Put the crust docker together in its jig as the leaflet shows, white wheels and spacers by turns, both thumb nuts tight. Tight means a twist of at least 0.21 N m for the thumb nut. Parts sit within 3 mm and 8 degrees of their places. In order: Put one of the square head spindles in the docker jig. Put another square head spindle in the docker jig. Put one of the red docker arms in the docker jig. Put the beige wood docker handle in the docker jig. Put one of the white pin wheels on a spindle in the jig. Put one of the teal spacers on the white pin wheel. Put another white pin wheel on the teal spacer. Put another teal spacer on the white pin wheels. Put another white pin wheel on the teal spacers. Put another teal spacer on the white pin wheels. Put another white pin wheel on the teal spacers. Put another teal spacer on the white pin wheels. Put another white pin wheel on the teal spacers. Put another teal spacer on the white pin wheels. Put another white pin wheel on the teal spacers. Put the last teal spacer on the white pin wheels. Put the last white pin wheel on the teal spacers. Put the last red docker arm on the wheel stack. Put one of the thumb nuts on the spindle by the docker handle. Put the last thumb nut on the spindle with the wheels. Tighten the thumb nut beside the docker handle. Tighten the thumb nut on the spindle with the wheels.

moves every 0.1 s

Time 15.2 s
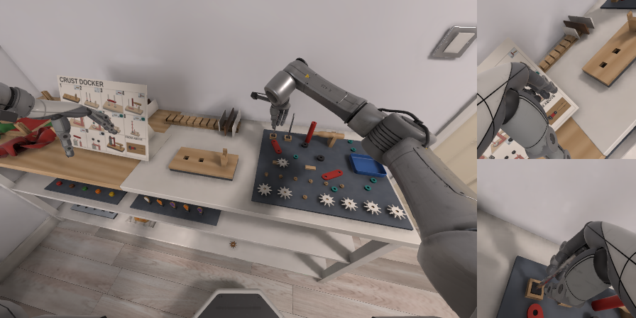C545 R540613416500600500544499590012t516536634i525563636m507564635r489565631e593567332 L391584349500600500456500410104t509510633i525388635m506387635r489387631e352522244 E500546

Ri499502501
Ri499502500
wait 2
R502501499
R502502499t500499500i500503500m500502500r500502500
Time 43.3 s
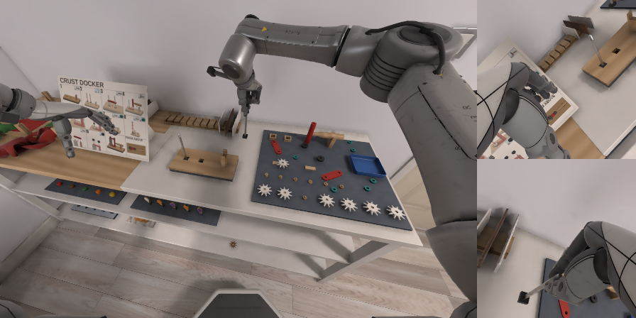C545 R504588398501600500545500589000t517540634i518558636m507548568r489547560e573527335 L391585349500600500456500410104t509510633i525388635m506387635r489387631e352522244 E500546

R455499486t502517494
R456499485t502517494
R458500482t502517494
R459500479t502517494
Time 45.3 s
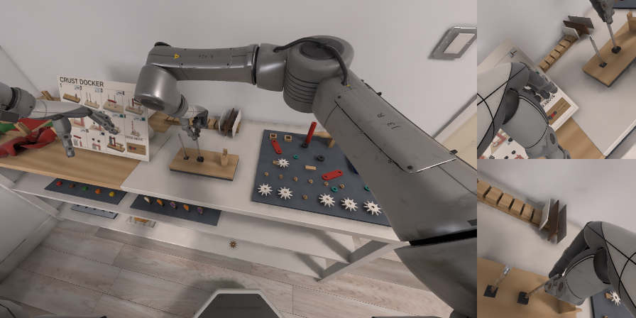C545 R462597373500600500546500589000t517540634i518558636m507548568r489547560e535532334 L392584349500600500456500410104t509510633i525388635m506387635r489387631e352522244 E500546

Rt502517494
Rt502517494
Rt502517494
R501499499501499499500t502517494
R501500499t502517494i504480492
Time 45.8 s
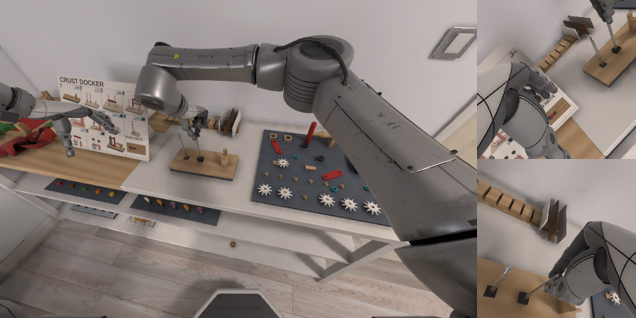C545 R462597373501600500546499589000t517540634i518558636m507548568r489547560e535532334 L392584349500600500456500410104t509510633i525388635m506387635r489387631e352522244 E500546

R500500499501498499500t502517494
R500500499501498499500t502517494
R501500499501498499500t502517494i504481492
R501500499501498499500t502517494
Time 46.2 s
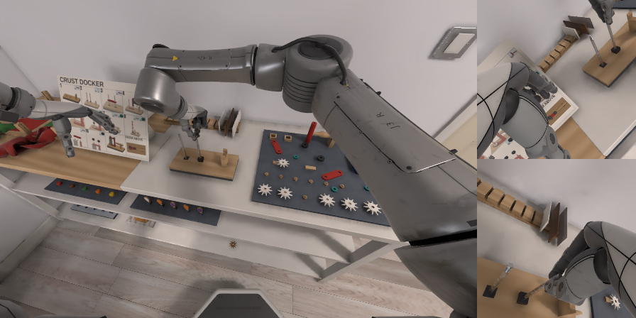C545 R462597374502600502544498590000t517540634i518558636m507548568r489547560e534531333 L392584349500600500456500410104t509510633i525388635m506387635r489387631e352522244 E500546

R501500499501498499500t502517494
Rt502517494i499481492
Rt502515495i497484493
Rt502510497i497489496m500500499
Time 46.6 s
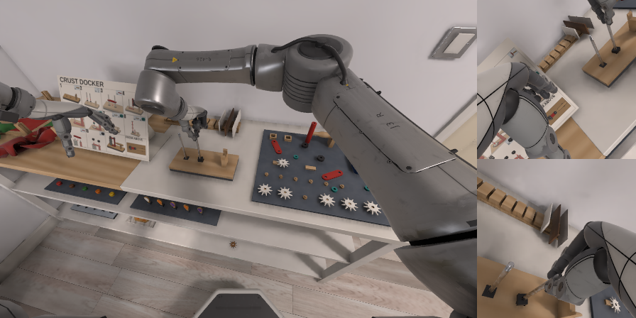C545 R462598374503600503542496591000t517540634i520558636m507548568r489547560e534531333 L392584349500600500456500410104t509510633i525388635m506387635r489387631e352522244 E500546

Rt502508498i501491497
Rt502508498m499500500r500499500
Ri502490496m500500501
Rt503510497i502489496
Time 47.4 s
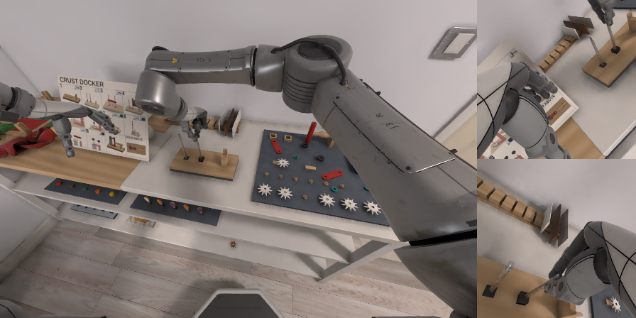C545 R462598374503600503542496591000t517539635i518558636m507548568r489546560e534532334 L392584349500600500456500410104t509510633i525388635m506387635r489387631e352522244 E500546

R501504499t503513496i502486495
R501505500t503515495i502485494
R501505500t503517494i502484494
R501506499t503519493i503483493
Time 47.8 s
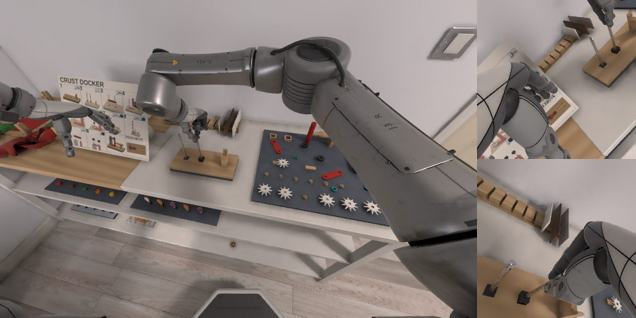C545 R462599374503600503542496591000t517540634i518556635m507548567r489547560e534532334 L392584349500600500456500410104t509510633i525388635m506387635r489387631e352522244 E500546

R502506499
R501502499t501514495i503485494
R501500498t501514495
R501500498t501514495
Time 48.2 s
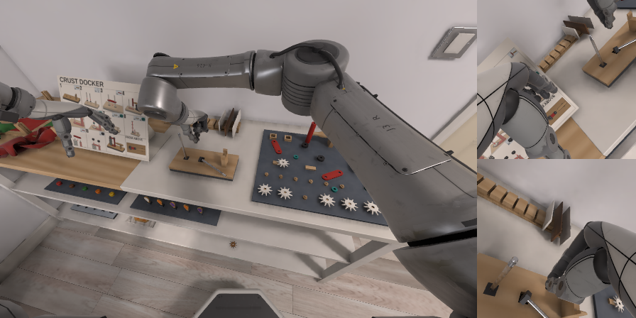C545 R462601373503600502542496591000t517543634i518553635m507548567r489547560e534533334 L392584349500600500456500410104t509510633i525388635m506387635r489387631e352522244 E500546

Rt501515495
Rt502515494
Rt502516494
Rt502516494
Rt502515494i503485493 Lm500501500
Rt501515494 Li497500500m499516499r500509501
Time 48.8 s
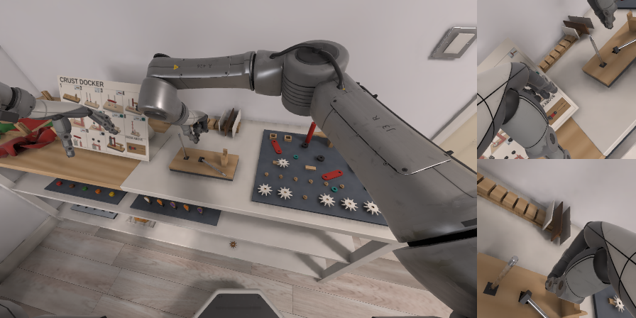C545 R462601373503600502542496591000t517543634i518553635m507548567r489547560e534533334 L392584349500600500456500410104t509510633i525388635m506387635r489387631e352522244 E500546

Rt501515494 Li494500500m498543486r499540495
Rt502516495i503485494 Li493500500m499559461r500566467
Rt502516495 Li494500500m501547449r500557446
Rt501515494 Lm502522461r502528451
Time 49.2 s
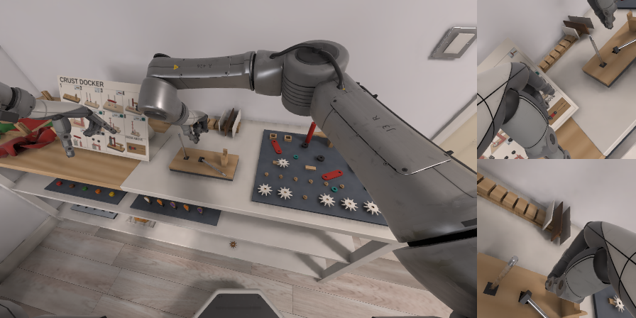C545 R462601374503600502542496591000t517543634i518553635m507548567r489547560e534533334 L392584349500600500456500410076t509510633i518388634m505448600r488452601e352522244 E500546

Rt502517494i503484493 Lm501505482r501506473
Rt501515495i502487495m500500501 Lm501501494r501500490
Rt502518494i503485494r500499500 Lm500500498r500500495
Rt502518494 Lr500499497
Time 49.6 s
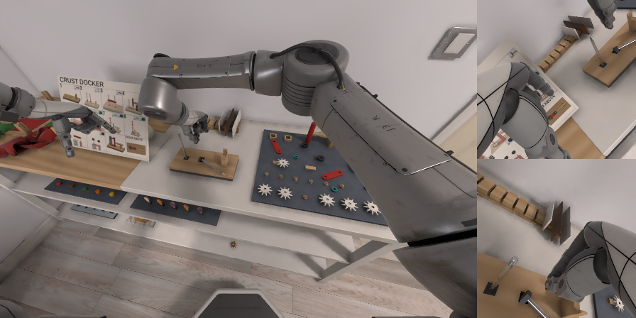C545 R462601374503600502542496591000t517543634i518553635m507548568r489547560e534533334 L392584349500600500456500410073t509510633i516388634m507453581r489457573e352522244 E500546

Rt501508498i501494498m500500501r500499501
Rt501506498i501498499m500499504r500499504
R502497499t500505499i500498500m500499504r500499504
R503493499t500502499i500502500m500499506r500499505
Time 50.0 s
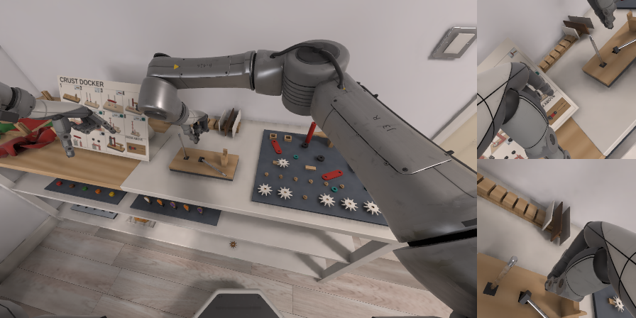C545 R462601374503600503542496591000t517543635i518555635m507547572r489545564e534533334 L392584349500600500456500410074t509510633i516388634m507453580r489456572e352522244 E500546

R504485499i499503500m500500507r500499506
R505477498499499501500t499497500i499506500m500500507r500499506
R509468498t500498500i500504500r500499505 L503498499t500497501i500505502
R513461498499498501500t499495500i499506500 L506498499t501496501i500504502
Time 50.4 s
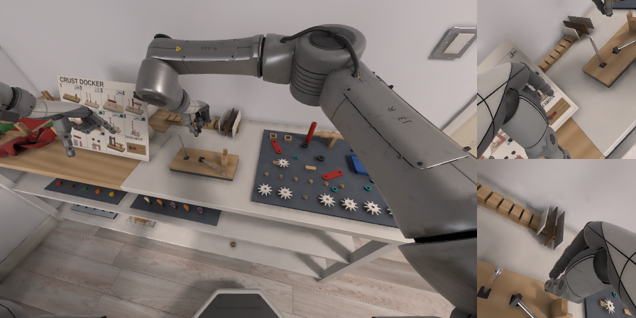C545 R465591373502600502541497591000t517541635i518560635m507547580r489544571e538528334 L392584349500600500456500410071t509509633i516390635m507453580r489456572e352522244 E500546

R521459498499498502500t500498500i500503500 L511498500t501495501i500507501
R532461497499498502500t499495500i499505500 L516498500501501500500t501495500i500505500
R542468496499497501500t500497500i500502500 L523498501i500505500
R549477495499497500500t499495500i499505500e549490500 L530498502500502500500t501497499i500502498
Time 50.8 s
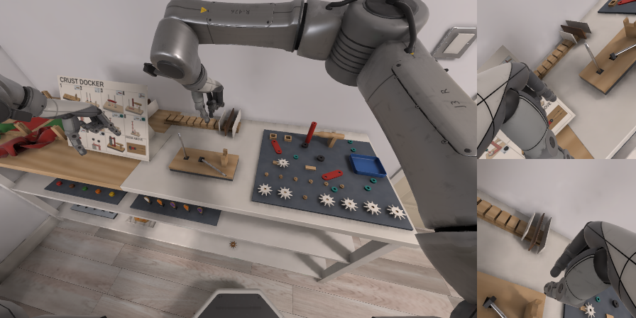C545 R476577373500600501538499593003t516537634i517564635m507547580r489544571e552519333 L398584350501600501455501411060t510503634i516400638m507453580r489456572e352522247 E500546

R552483495499497500500t500498500i500502500 L537498503500503500500t501495500i500501498
R553486495t499495500i499505500 L542498504500503500500t501495500
R553487495499498499500t499493500i499507500 L547498504500503500500t501493500i500503499
R552487495499497499500t498490500i499510500 L551497504500503500500e510493535
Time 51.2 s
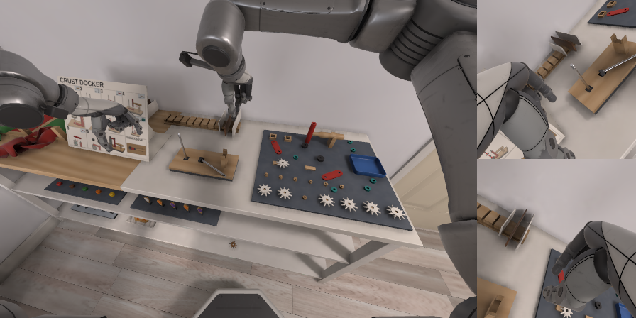C545 R499570371500600501534499594013t515530634i516570635m507547580r489544571e574516331 L417584352500600500451500413052t511496634i516403636m507453580r489456572e353521257 E500546

R552487495499497499500t499491499i500510500 L553496504500503500500t501493498i500506497
R551487494499497500500 L553496504501503500500t501495497
R548487495t500497500 L552497505501503499500t502493494i500506494
R543488496500498499500 L551498505500503499500t502493493i500504495
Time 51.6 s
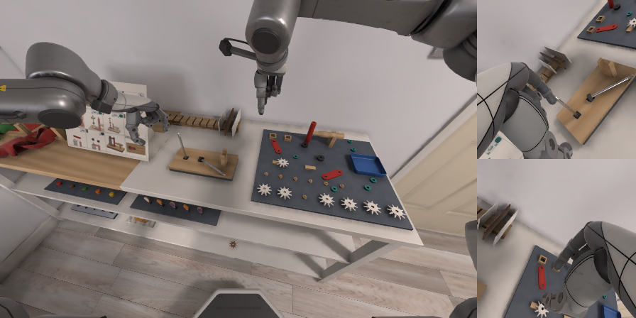C545 R519565370500600501530500595024t514523634i517579635m507547580r489544571e595514324 L439582355500600500447500415040t513488629i516411631m507453580r489456572e358517273 E500546

R535490497500498499500 L550501506500504499500t502494493i500507493
R528492497 L550508508501504500500t502493494i500508494e524499545
R521494497499499500500 L546516511501504500500t502492497i501510496
R514496497 L540526514500504499500t502491498i501509498
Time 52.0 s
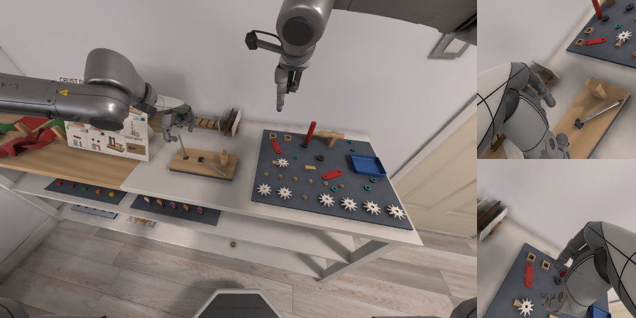C545 R530562369500600500528500596024t514523634i517579635m507547580r489544571e606513318 L458587360500600500443500418025t515478622i517421624m507453580r489456572e368517291 E500546

R508498498 L533533515500504499500
L528536515501504499500i501506500
L521537511t500497500i500505500
L514537507501501500500t501495500i500505500
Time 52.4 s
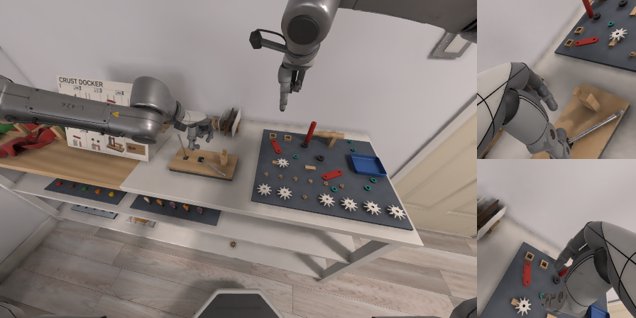C546 R531562368500600500528500596024t514523634i517579635m507547580r489544571e607513317 L469602365500600500439500421016t516473622i518428624m507453580r489456572e376527306 E500546

L507534503t500496501i500504500e506524514
L502530500t501496500
L500525499t500501500i500501500
L499520499t500494498i501507497m500500499r500500498
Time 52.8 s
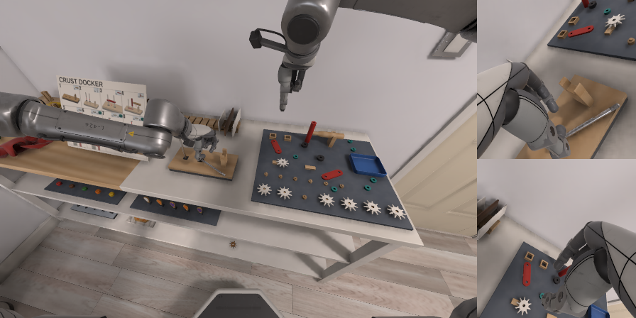C546 R531562368500600500528500596024t514523634i517579635m507547580r489544571e607513317 L470614366500600500439500421012t516470622i518431624m507453580r489456572e378536310 E500546

L499515500t500499500i500501500m499500500r500500499
L499510500t500497500i500503499m500500499
R501499499 L500505499t500492498i501507497m500500498r500500498
Lt500499500i500499500m500500501r500500501
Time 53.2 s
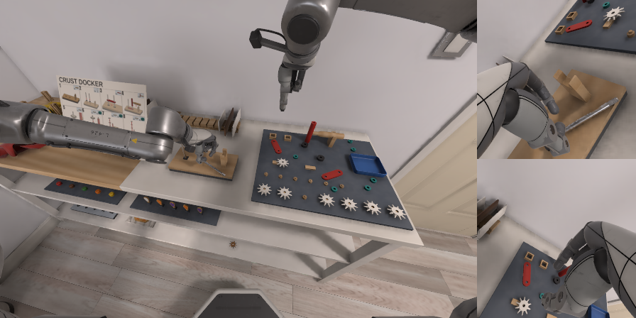C546 R531562369500600500528500596024t514523634i517579635m507547580r489544571e608513317 L470618366500600500439500421002t517463621i519437621m507453578r489456570e377540311 E500546

Lt500501501
hold
R500499499
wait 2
R499499499 L499499499
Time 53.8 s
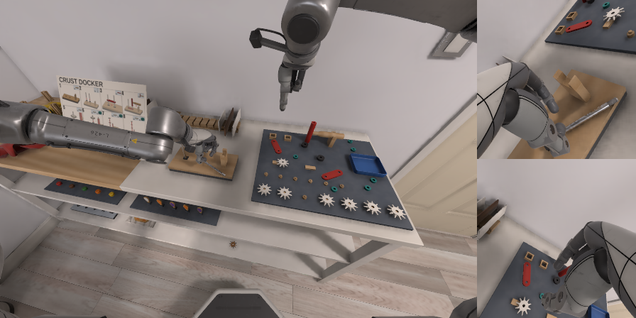C546 R531562369500600500528500596024t514523634i517579635m507547580r489544571e607513317 L470618366500600500439500421007t517466622i519433623m506453581r489456571e377540311 E500546

hold
hold
hold
L501501499
L501503499
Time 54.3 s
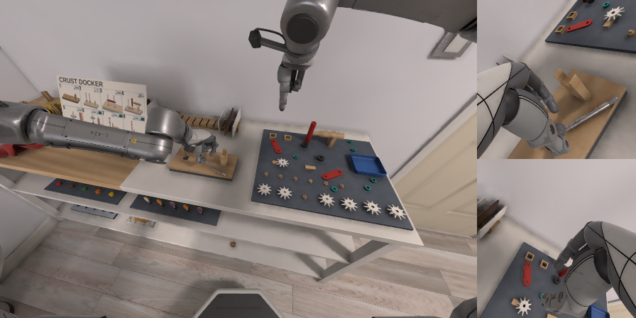C546 R531561369500600500528500596024t514523634i517579635m507547580r489544571e607513317 L470618366500600500439500421007t517466622i519433623m506453581r489456571e377540310 E500546

L500505499
L500507499
L500510499
L500512499
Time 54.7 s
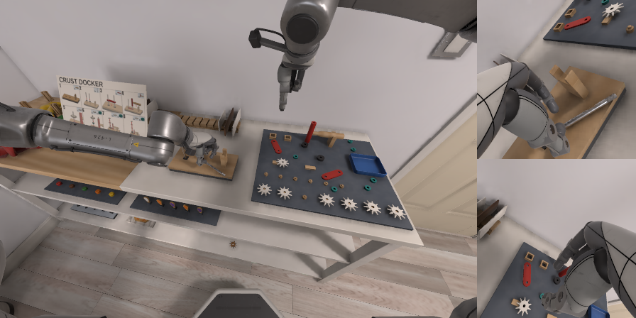C546 R531561369500600500528500596024t514523634i517579635m507547580r489544571e607513317 L470622366500600500439500421007t517466622i519433623m506453581r489456571e377543311 E500546

L501512500
L501512500
L501510500
L500507499
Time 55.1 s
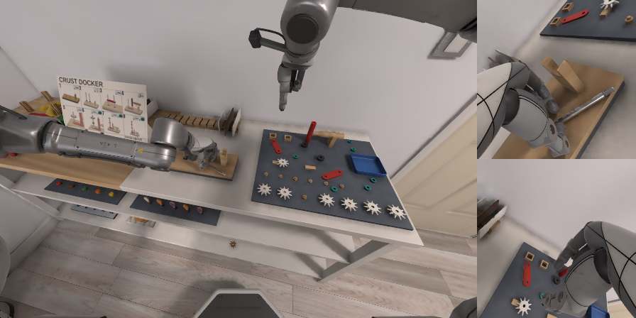C546 R531561369500600500528500596024t514523634i517579635m507547580r489544571e607513317 L470626366500600500439500421007t517466622i519433623m506453581r489456571e378547312 E500546

L500504499
L500502499
Li499499501
L500502499
hold
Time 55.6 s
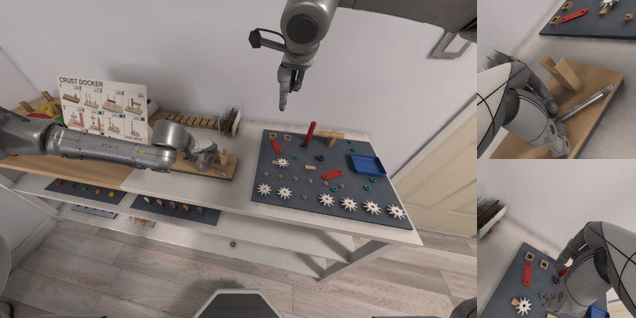C545 R531562369500600500528500596024t514523634i517579635m507547580r489544571e607513317 L470628367500600500439501421007t517466622i518433623m506453581r489456571e378548312 E500546

hold
Lt500497500i500502501
Lt501495500i500504501
hold
Lt501495500i501504501
Lt501495500i501504500
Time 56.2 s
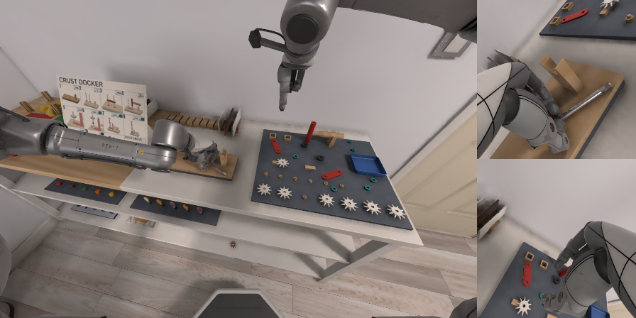C546 R531562369500600500528500596024t514523634i517579635m507547580r489544571e607513317 L470628367501600501439501421001t518462622i519435623m506453580r489456571e378548312 E500546

Lt501495500i501504500
Lt501495500i500504500
L499500498t500499500i499499501
L499497498t500497499i500502499m500500499r500500499
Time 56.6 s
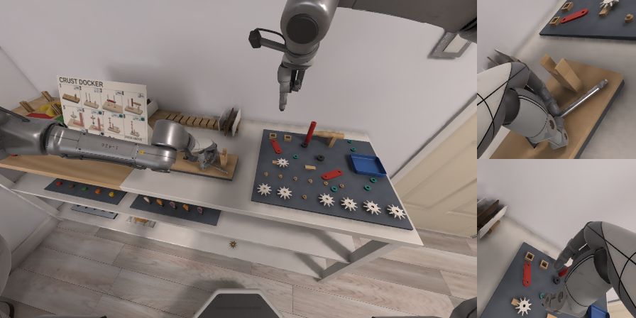C545 R531561369500600500528500596024t514523634i517579635m507547580r489544571e607513317 L470627367500600500439501421000t518458623i519438624m506453580r489456571e378548312 E500546

L500493499t500496498i500504498m500500496r500500497e501491501
L500490499t500497498
L500489499t500496499i500504499m500500496r500500497
L500489499t500497499m500500497r500500497
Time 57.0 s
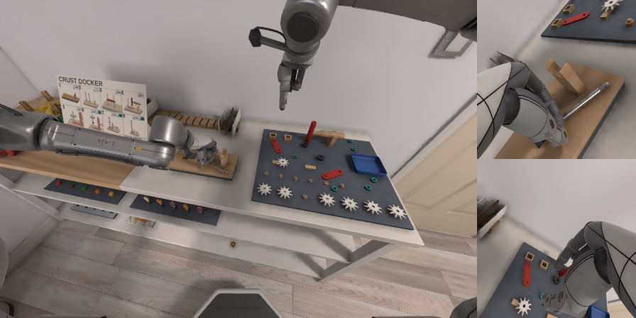C546 R531561369500600500528500596024t514523634i517579635m507547580r489544571e607513317 L470624366500600500439500421000t519455621i519441622m507453576r489456568e378544311 E500546

L501489499i500502500m500500497r500500497
L500490499t500500501i500500501m500500505r500500504
L500492499t500499501i500503501
hold
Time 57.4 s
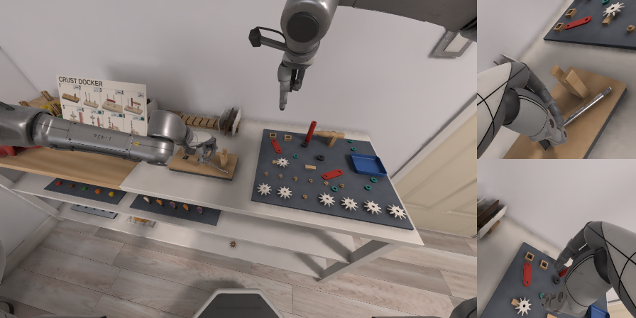C546 R531561369500600500528500596024t514523634i517579635m507547580r489544571e607513317 L470620366500600500439500421000t519455622i519441624m507454578r489457570e377541311 E500546

Lt500499500i500501500
Lt501495498i501503498m500499499r500500499
Lt501493498i501505497m500500497r500500497
Lt501495498i501505498
Lt500501499i500501499m500501500r500500499
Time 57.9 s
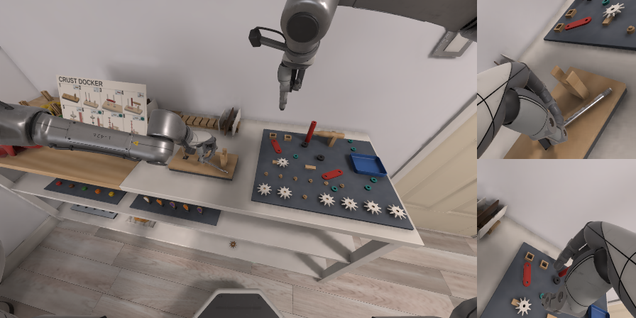C546 R531561369500600500528500596024t514523634i517579635m507547580r489544571e607513317 L470620366500600500439500421000t519454622i520442624m507453577r489456569e377541311 E500546

L500501499500499500500t499504500i499499500m500500502r500500502
L500502500500498500500t499508500i499494500r500500503
L500503500500497500500t499504500i499498500m500499502
L500502500500497500500t499505500i499496500
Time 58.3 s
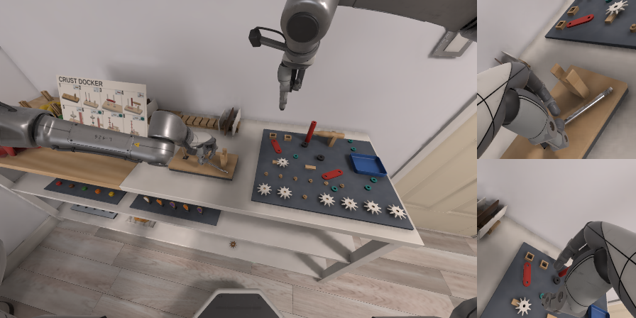C546 R531561369500600500528500596024t514523634i517579635m507547580r489544571e607513317 L470621367500600500441500419000t518460622i519438624m507453580r489456571e378542311 E500546

L500502500500497500500t499506500i499494500
L500503501501497500500t499507500i499493500
L500504500501497500500
L500505500500497500500
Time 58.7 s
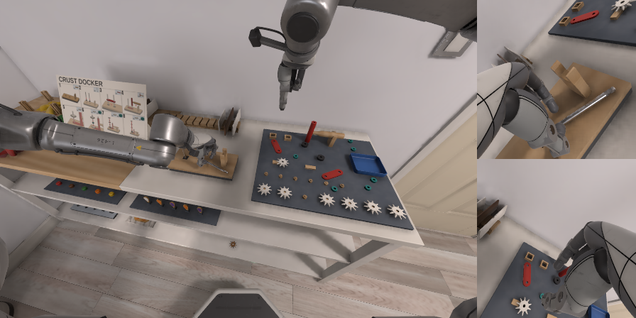C546 R531561369500600500528500596024t514523634i517579635m507547580r489544571e607513317 L470623367500600500445501416009t517467622i518431624m507453580r489456571e378545311 E500546

L500505499
L500507499500499500500
L500508499
L500508499
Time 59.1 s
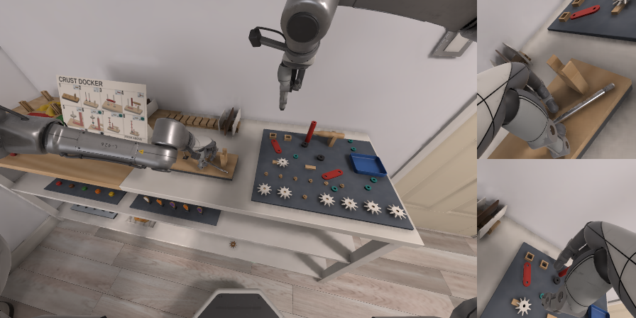C546 R531561369500600500528500596024t514523634i517579635m507547580r489544571e607513317 L470626367500600500446500416009t517467622i518431624m507453580r489456571e378547312 E500546

L501505499
L501503499
hold
L500502499
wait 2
Lt500499500i500500501
Lt500496500i500503501
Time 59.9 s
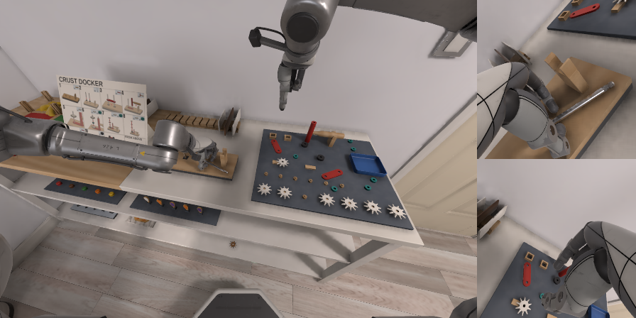C545 R531561369500600500528500596024t514523634i517579635m507547580r489544571e607513317 L470627368501600500446501416009t517467622i518432623m507453580r489456571e378549312 E500546

hold
Lt500496500i500504501
Lt501496500i501504500
Lt501496500i501504500
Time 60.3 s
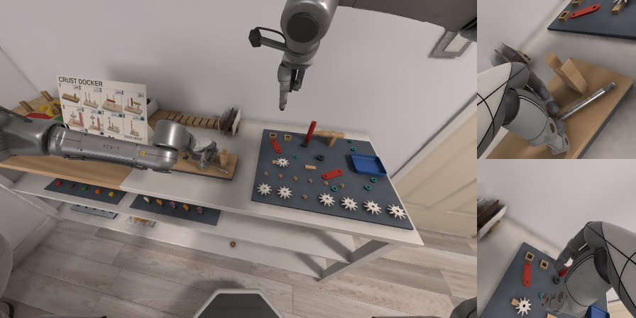C546 R531561369500600500528500596024t514523634i517579635m507547580r489544571e607513317 L470627368501600501446501416003t517463622i519435623m507453580r489456571e378549312 E500546

Lt501496500i501504500
Lt501496500i500504501
Lt501496500
Lt499500500i499499501
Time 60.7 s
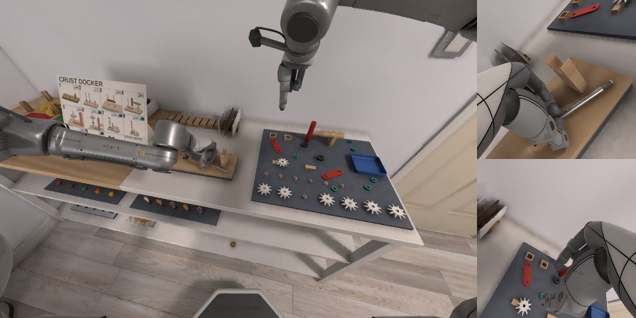C545 R531561369500600500528500596024t514523634i517579635m507547580r489544571e607513317 L470627368501600501446501416000t518459622i519439623m507453580r489456571e378549312 E500546

Lt500498499i500502499m500500499r500500499
Lt501495498i501504498m500500497r500500497
Lt500493497i501506497
Lt500493498m500500496r500500497
L500500498t500494498i501506498m500500497r500500497
L500499498t500497499i501503499m500500497r500500497
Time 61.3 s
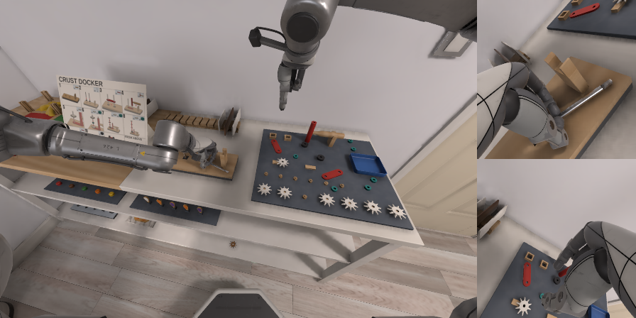C546 R531561369500600500528500596024t514523634i517579635m507547580r489544571e607513317 L470627367500600500446501416000t518458622i519440622m507453576r489456567e378549312 E500546

Lt500497499m500500497r500500497
L500498498t500497499i500503499m500500497r500499497
hold
L501497499
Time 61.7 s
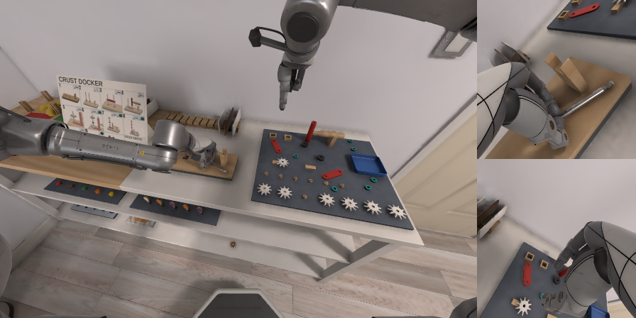C546 R531561369500600500528500596024t514523634i517579635m507547580r489544571e607513317 L470627367500600500446500416000t518458622i519439623m507453572r489455564e378548312 E500546

L501496499t500496498i501505498
L501495499t500494498i501506498m500500499r500499499
L500495499t500493498m500499498
L500494499t500493497i501506497m500499497r500499498
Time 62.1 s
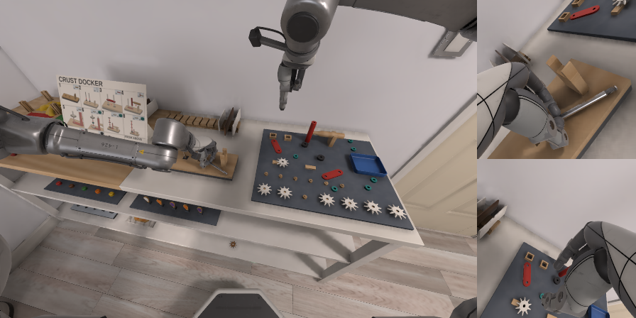C546 R531561369500600500528500596024t514523634i517579635m507547580r489544571e607513317 L470626367500600500446500416000t518458622i519440623m507453571r489455563e378548312 E500546

L500494500t500492497i501507497r500499498
L500494500t500492497m500500498
Lt500492497
Lt500492497r500500499
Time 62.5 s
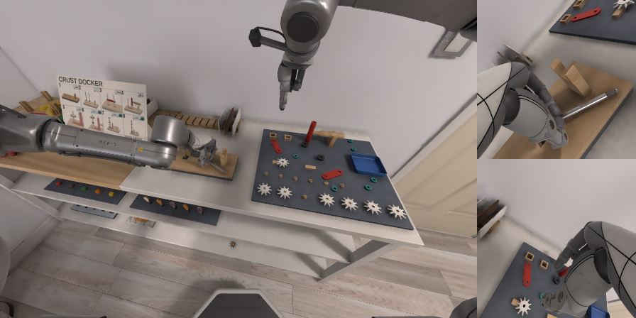C546 R531561369500600500528500596024t514523634i517579635m507547580r489544571e607513317 L470624367500600500446500416000t518458622i519441623m507452568r489454561e378546312 E500546

Lt500492497
Lt500492497
Lt500492497
Lt500492497
